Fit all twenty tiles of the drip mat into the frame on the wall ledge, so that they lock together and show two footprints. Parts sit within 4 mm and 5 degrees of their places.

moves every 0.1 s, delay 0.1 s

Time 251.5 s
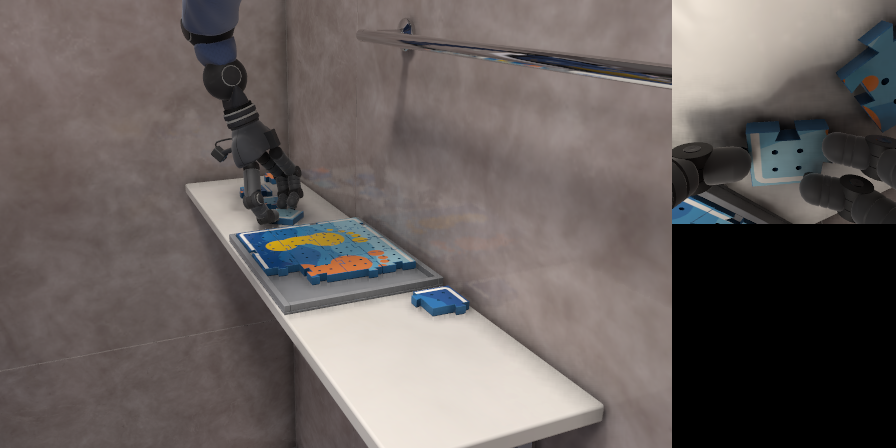C519 R475597541536593497535490593039t500466659i515535661m485522659e471458458

R499497501
hold
R499496501t500506498i500492498m500498500
R499495501t500507497m500498499
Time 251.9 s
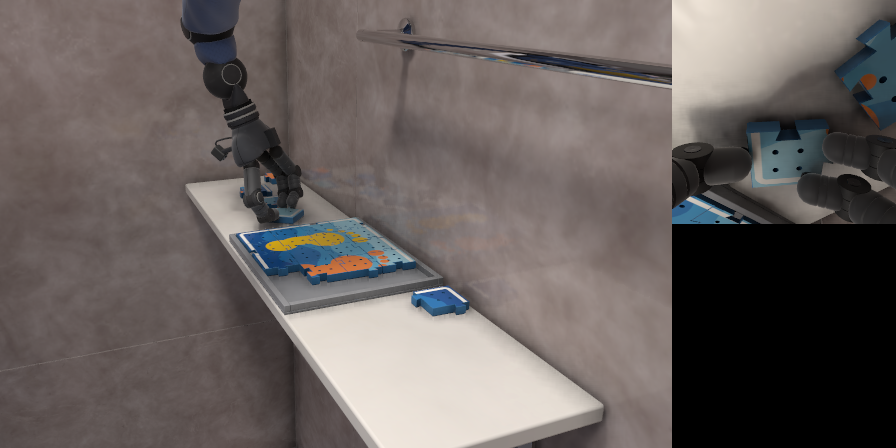C519 R475596541536593497535490593038t500467659i515535661m485520659e470457458

R499494501t500506498
R498492501t500505498m500500499
R498490501m500501500
R499489500e497493501
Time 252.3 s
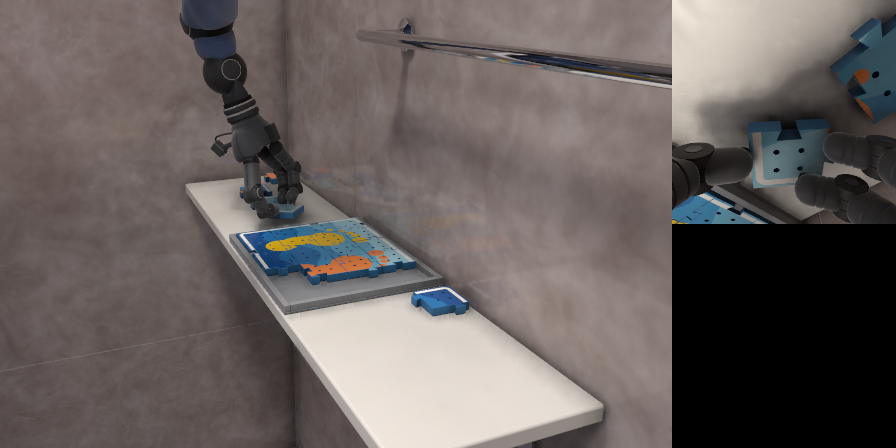C519 R475593541536593497535490593037t500467659i515536662m485519658e470456457

R499490500e497493501
Re499498500
R499497500
R499498500
